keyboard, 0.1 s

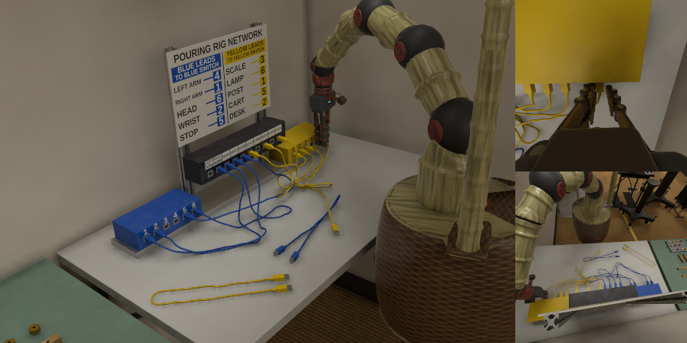R 197 802 1858, 0 100 0, 64 0 77, 21. Base. Camera 864, -2 44 90, 100 6 0

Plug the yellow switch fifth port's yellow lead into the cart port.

> r5 s1
